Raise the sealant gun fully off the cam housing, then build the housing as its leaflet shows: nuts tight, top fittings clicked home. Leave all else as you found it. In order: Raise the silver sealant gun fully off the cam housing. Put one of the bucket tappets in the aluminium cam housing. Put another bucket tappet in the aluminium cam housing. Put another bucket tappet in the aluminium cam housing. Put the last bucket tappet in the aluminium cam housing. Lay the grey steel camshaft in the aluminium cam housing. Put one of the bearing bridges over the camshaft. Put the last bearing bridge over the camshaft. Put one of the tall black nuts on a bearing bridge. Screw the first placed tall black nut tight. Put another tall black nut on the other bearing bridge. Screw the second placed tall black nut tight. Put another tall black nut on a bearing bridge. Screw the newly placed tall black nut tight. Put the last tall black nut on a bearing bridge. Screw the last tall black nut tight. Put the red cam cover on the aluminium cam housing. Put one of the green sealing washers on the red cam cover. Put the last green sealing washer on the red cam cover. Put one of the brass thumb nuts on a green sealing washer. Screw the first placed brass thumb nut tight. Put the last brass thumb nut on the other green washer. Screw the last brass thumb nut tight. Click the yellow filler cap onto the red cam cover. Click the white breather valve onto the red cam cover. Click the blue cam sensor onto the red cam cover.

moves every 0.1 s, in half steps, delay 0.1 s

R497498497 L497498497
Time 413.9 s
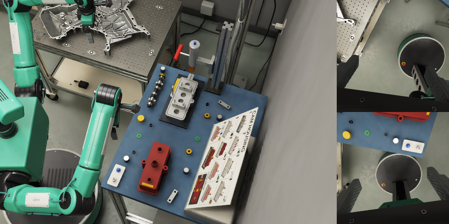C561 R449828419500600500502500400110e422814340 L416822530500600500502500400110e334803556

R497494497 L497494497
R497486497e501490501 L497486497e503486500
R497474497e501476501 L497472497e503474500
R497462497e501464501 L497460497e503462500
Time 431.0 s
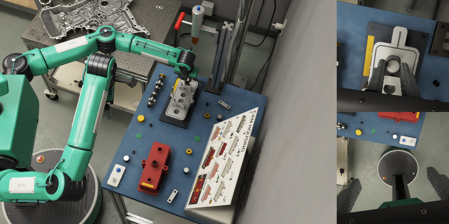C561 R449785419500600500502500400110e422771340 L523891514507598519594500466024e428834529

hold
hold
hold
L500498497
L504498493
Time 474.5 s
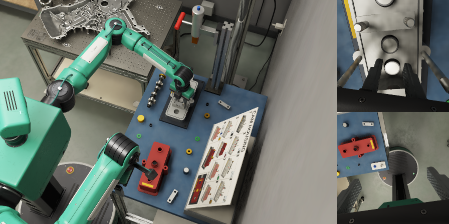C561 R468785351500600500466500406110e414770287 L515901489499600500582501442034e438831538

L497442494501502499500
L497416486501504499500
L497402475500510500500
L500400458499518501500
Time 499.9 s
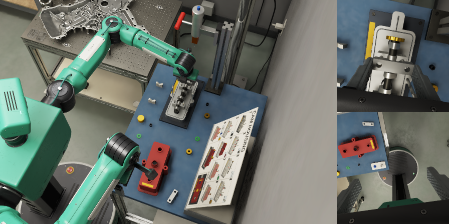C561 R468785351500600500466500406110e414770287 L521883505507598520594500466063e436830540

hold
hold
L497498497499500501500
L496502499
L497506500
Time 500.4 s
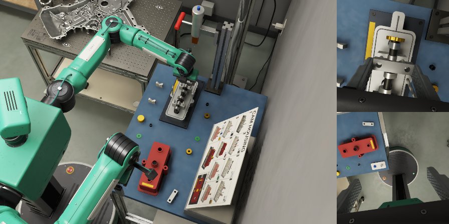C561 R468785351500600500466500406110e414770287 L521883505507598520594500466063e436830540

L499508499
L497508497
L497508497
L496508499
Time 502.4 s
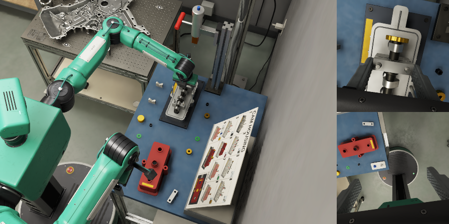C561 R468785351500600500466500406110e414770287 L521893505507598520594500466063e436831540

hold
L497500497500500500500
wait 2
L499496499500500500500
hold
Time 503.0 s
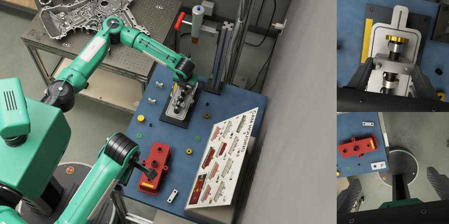C561 R468785351500600500466500406110e414770287 L521893505507598520594500466063e436831540

hold
hold
L497498497500500500514
L497498497500500500512
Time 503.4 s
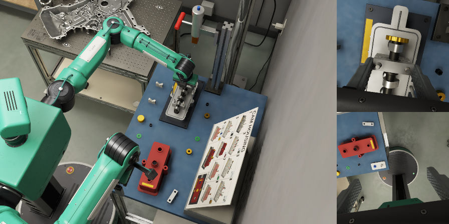C561 R468785351500600500466500406110e414770287 L521893505507598520594500466063e436831540

hold
L497496500
L497494500
L497476497
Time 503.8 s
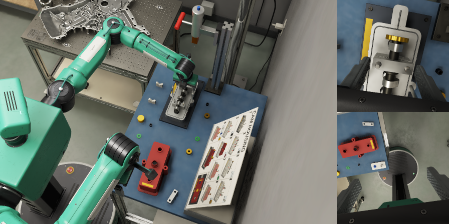C561 R468785351500600500466500406110e414770287 L521893505507598520594500466075e436831540

L499450493500502500500
L496426473499510501500
L493414451497520500500
L490426422496530501500
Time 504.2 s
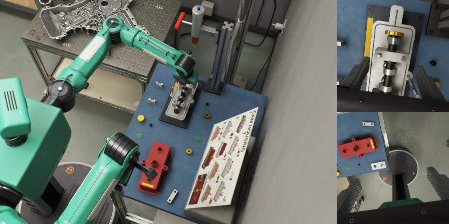C561 R468785351500600500466500406110e414770287 L521882502507598518592500462075e436830539

L487452400497538503509
L484480386497542503500
L484496383496544504500
L482506381496546504500e551506466
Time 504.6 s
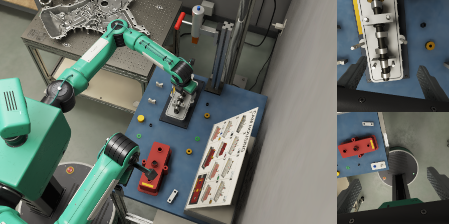C561 R468785351500600500466500406110e414770287 L519873481511599513578500438084e443831536

L484514380496546504500e556502460
L484516380496544504500
L484516383496544504500
L484516386496544504500
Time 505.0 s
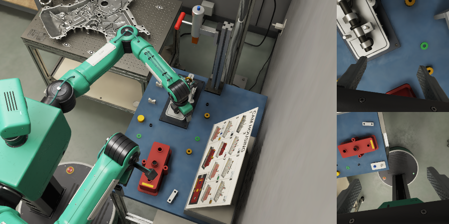C561 R468785351500600500466500406110e414771287 L516877456511599507554500416084e454832528

L482516384497544506500
L484516383499544504500
L484518383499544504500
L484520383499544504500e558510422
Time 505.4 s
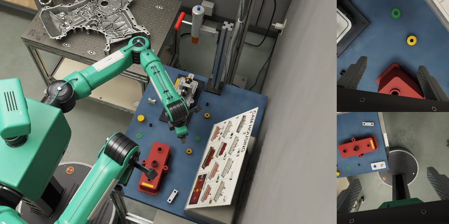C561 R468785351500600500466500406110e414770287 L513880432509600503524501403084e466835515

L482518384497544506500
L481516386500544506500
L478518388500546506500
L482518390500544506500
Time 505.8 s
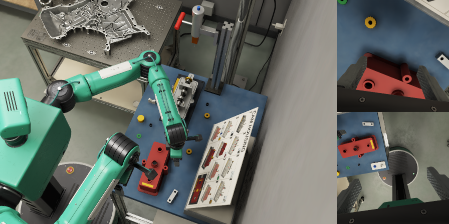C561 R468785351500600500466500406110e414770287 L509885407505600501492501400084e478837498

L484518388500544506500
L485522390501542504500e533510395
L485528393500542503500e526508399
L487536414500534503500
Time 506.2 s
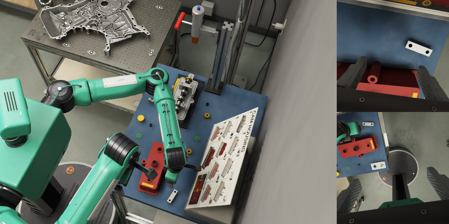C561 R468785351500600500466500406110e414770287 L507890384501600500461501408084e485840477

L488544438500524500500
L493540468500512500500
L497530489
L497516500
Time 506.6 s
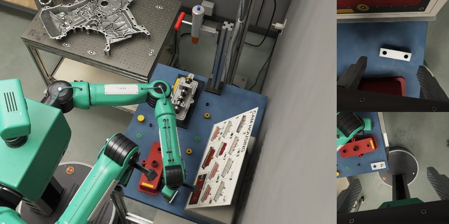C561 R468785351500600500466500406110e414770287 L505898373499600501448500415084e488844464

hold
L497498500
hold
L499498499
L499514496499502499500
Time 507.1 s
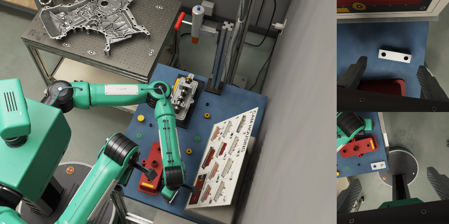C561 R468785351500600500466500406110e414770287 L505900373500600501448500415084e488845464

L497532492
L496544493
L499542496
L499536499
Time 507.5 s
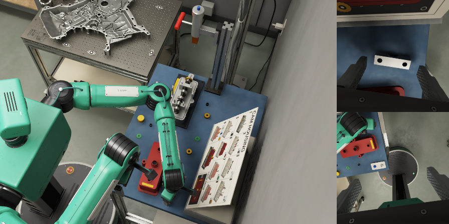C561 R468785351500600500466500406110e414770287 L505907372500600500447500415084e487848463

L499522499
L497512500
hold
hold
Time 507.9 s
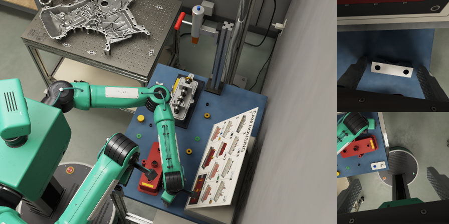C561 R468785351500600500466500406110e414770287 L505912372500600500447500415084e487851463

L497496500500500500460
L497496500500500500460
L499498499500500500460
L499498499500500500490
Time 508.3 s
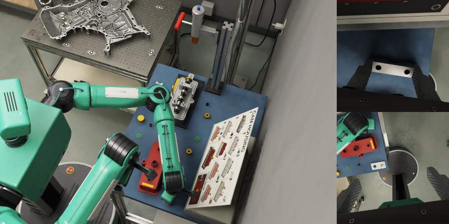C561 R468785351500600500466500406110e414770287 L505911372500600500447500415063e487851463

L497498500500500500490
L497498500500500500490
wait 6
L499498501
hold
L499500501
hold
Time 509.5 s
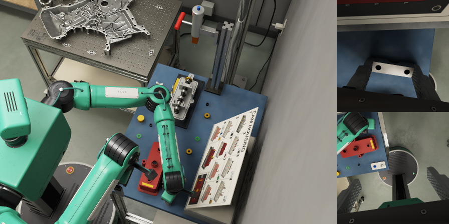C561 R468785351500600500466500406110e414770287 L505912372500600500447500415063e487851463

hold
L499472510500496500500
L500446525500488500500e503472523
L503436557499474499500e497466554
L505442589500458500500
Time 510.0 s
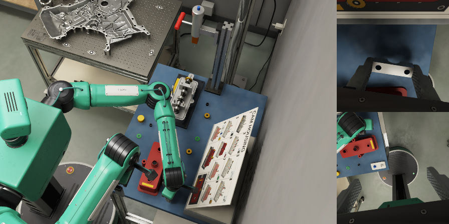C561 R468785351500600500466500406110e414770287 L505905375500600500452500412063e487849465

L506454607500450500500
L506466610500448500500
L506474613501448501500
L506474616501446501500e461480596
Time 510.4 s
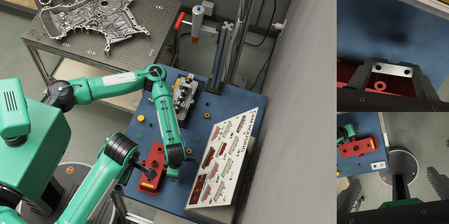C561 R468785351500600500466500406110e414770287 L507896397501600499486499401063e483844485

L506476613501446501500
L508478612500446500500
L508476612500448500500
L508472615501448501500
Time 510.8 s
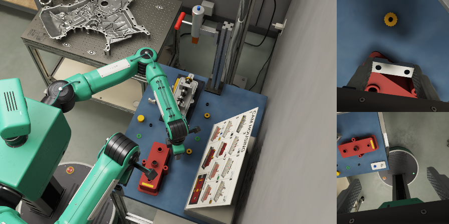C561 R468785351500600500466500406110e414770287 L509892421500600499525499403063e473841505

L506470616501446501500
L503472613501446499500
L503472610501448499500
L503472607501448501500
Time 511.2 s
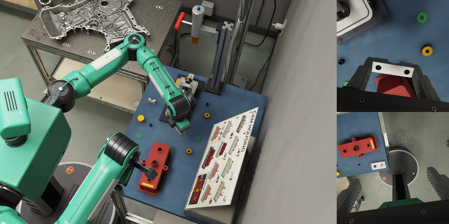C561 R468785351500600500466500406110e414770287 L511886446501600500560500420063e460837521

L503476602501452501500
L503478596501456499500
L502482586501460499500
L502484575500464500500
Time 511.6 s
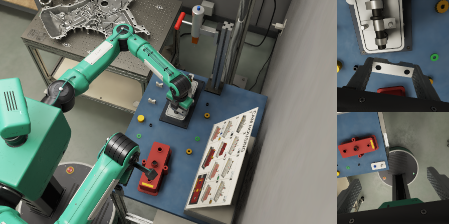C561 R468785351500600500466500406110e414770287 L512882467500600500583500445063e448834532

L502490564500470500500
L500498551500476500500
L499508535500484500500
L499514521501490499500
